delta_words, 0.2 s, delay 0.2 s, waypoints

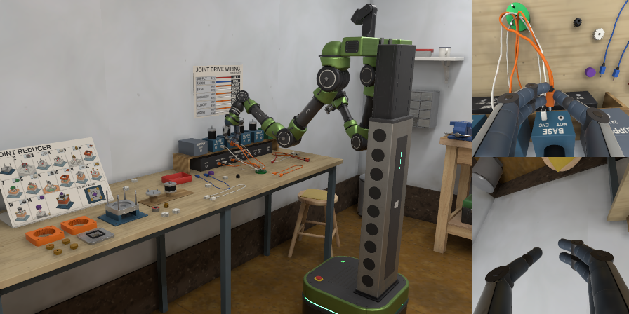R 627 351 2766, -23 60 77, -87 23 -44, 25, tips 0 -21 145, 12 20 146, -12 20 146. L -23 453 2255, -3 100 5, -79 0 -62, 6, tips 0 12 144, 12 -9 146, -12 -12 146. Base. Camera 1443, 0 24 97, 100 0 0

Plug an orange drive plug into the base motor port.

R right 0 tipaway 0 open 1t500500500i500500500m500500500 L left 47 down 40 away 20 tipnear 2 ccw 5 tipright 2 close 6t500488495i500510495m500511495 B500499500
